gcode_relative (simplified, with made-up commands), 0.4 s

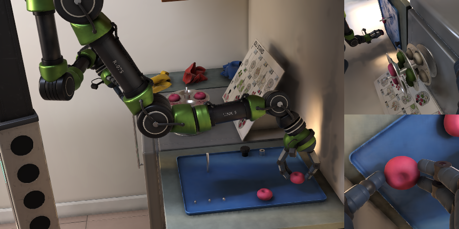R 597 -452 922, 1 0 -100, -65 76 0, 37, tips 0 -28 146, 12 27 147, -12 26 147. L 345 298 986, 18 -92 -35, 30 39 -87, 126, tips 0 75 145, 12 -74 147, -12 -74 147. Base. Camera -230 -1378 1704, 38 82 -42, 89 -45 -7

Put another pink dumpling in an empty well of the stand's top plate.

T1 G91 G1 X-1.0 Y70.2 Z28.4 A-0.2 B-0.2 C1.5 S22.5
